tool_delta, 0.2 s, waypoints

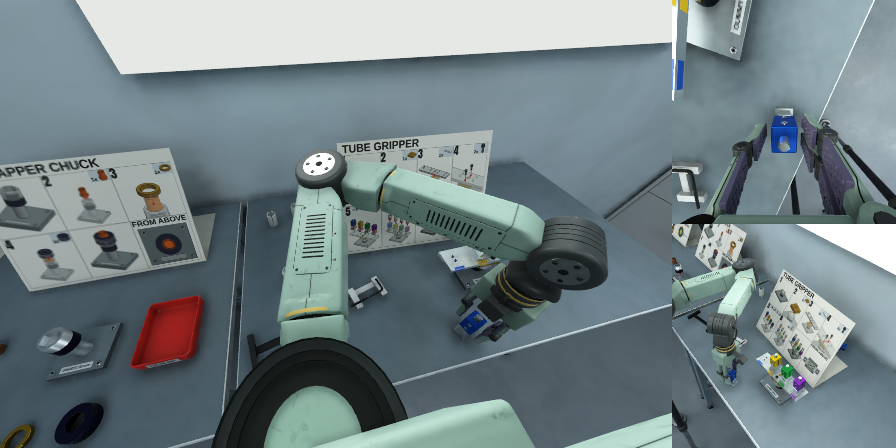R 286 476 161, 0 100 0, 52 0 -86, 44. Base. Head -12 48. Camera 539, 0 74 67, 100 0 0

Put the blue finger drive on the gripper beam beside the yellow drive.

R500500501500500500500 B500500500 E500500
